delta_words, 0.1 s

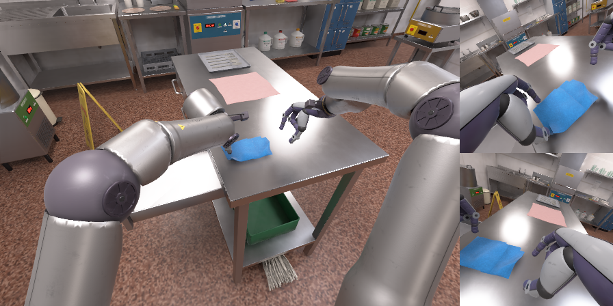R 198 470 597, -32 95 -5, -19 -1 98, 28, tips 17 16 137, 26 86 138, 6 36 99, -11 31 88. L -6 482 559, 22 97 3, 8 1 -100, 29, tips 17 -16 137, 26 -86 138, 5 -36 99, -11 -31 88. Camera 1449, 0 69 73, 100 0 0

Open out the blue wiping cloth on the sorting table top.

R left 10 down 2 away 5 tipaway 0 close 1t500500500i500500500m500500500r500500500 L left 4 down 1 away 1 ccw 9 tipright 2 open 1t500500500i500500500m500500500r500500500
